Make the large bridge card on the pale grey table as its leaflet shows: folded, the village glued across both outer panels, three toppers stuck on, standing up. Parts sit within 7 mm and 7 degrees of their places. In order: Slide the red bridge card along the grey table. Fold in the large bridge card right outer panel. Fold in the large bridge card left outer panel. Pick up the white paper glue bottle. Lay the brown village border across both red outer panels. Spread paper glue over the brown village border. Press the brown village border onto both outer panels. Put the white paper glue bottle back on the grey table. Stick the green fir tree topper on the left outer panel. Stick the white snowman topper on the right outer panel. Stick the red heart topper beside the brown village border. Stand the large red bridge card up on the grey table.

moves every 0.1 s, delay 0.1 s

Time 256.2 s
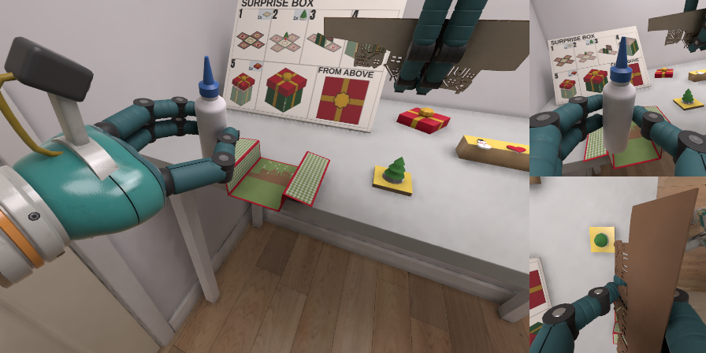C537 R543517317508598517464518409000t500495645i512504646m488504646e599432272 L485526305549508587584521450025t500522645i512480647m488479646e395535213 E500538

R510503500510500495500
R510503500510500495500
R510504499510500495500
R510504499510500495500
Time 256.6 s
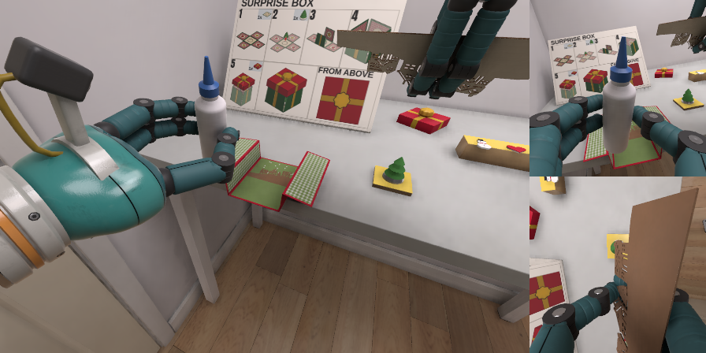C537 R547518318515594531466535412000t500495645i512504646m488504646e600431271 L485526305549508587584521450025t500522645i512480647m488479646e395535213 E500538

R510504500510500495500e500498499
R510503500510500495500
R509503500510500495500
R510504500510500495500
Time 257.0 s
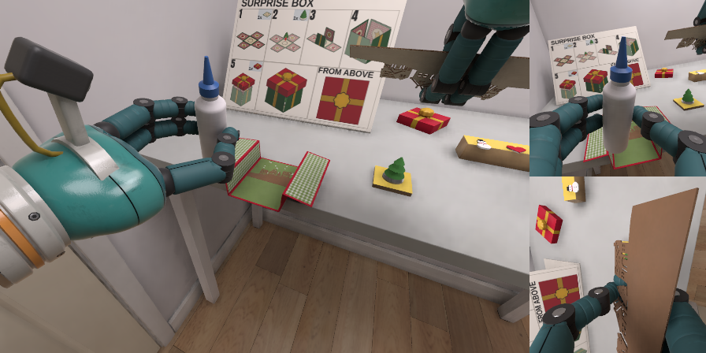C537 R552519318521587545469550419000t500495645i512504646m488504646e600431271 L485526305549508587584521450025t500522645i512480647m488479646e395535213 E500538

R510504500510499495500
R510504500510499496500
R509504500510500496500
R510504500511500495500
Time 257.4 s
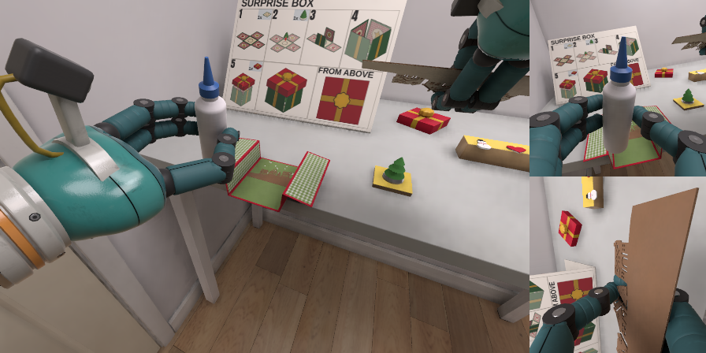C537 R556521318526578556473562426000t500495645i512504646m488504646e601433271 L485526305549508587584521450025t500522645i512480647m488479646e395535213 E500538

R510505500511500495500
R509504500510500495500
R510504500510500495500
R510504500510500495500
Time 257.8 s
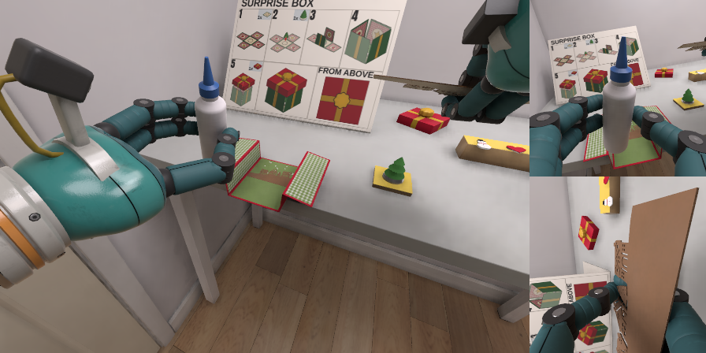C537 R560522319531565569479576438000t500495645i512504646m488504646e600438274 L485526305549508587584521450025t500522645i512480647m488479646e395535213 E500538

R510504500510500495500
R510504500510500495500
R510504500510499495500
R510504500510499495500e495512507
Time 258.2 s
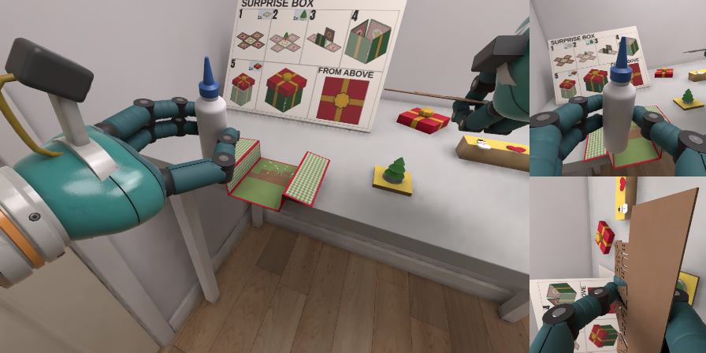C537 R565524319535552578485586450000t500495645i512504646m488504646e599443276 L485526305549508587584521450025t500522645i512480647m488479646e395535213 E500538

R509504500509500496500
R508503500508500496500
R506502500507500497500
R504502500505500498500
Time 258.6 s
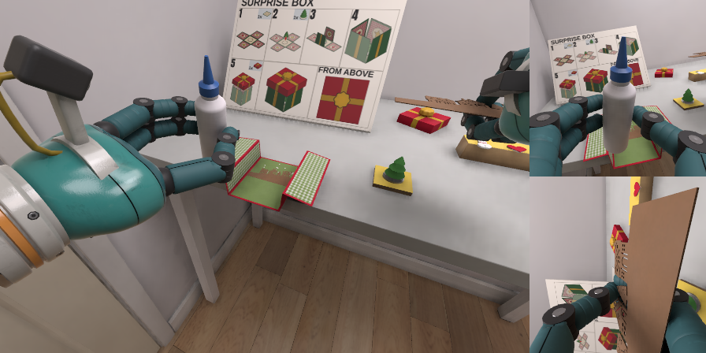C537 R569524319538539584491592462000t500495645i512504646m488504646e597448279 L485525305549508587584521450025t500522645i512480647m488479646e395535213 E500538

R502501500
hold
hold
hold
Re507505497
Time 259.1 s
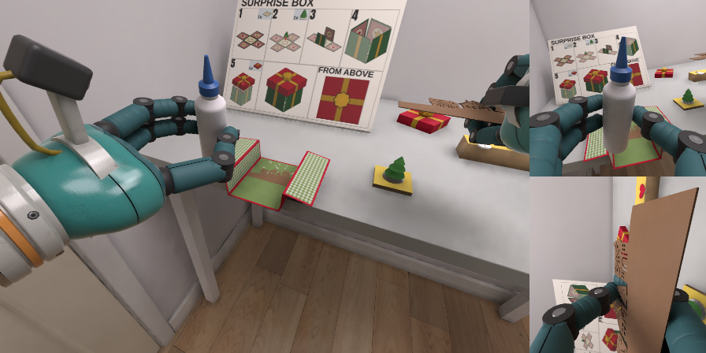C537 R570525319538536585492593465000t500495645i512504646m488504646e597449279 L485525305549508587584521450025t500522645i512480647m488479646e395535213 E500538

Re519517491
R500500500e526526487
Re527530485
Re525530484
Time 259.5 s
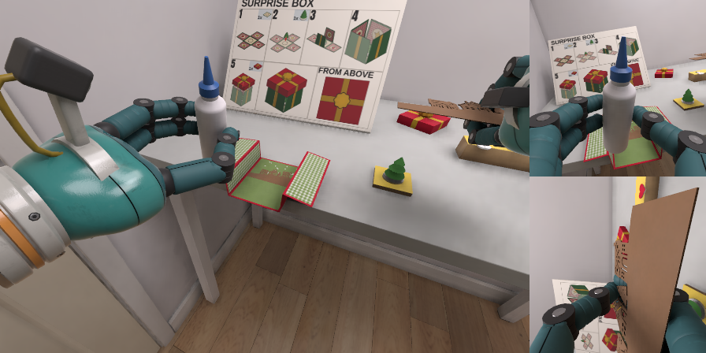C537 R569525319538536585492593465000t500495645i512504646m488504646e604456276 L485526305550508586584521450025t500522645i512480647m488479646e395535213 E500538

Re522530484
Re519530483
Re517531483
Re514530483
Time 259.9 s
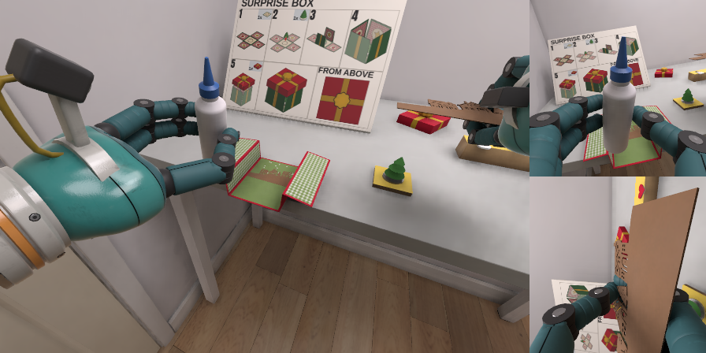C537 R569525319538536585492593464000t500495645i512504646m488504646e613469269 L485526305549508586584521450025t500522645i512480647m488479646e395535213 E500538

Re512531483
Re510531481
Re508532481
Re506533481
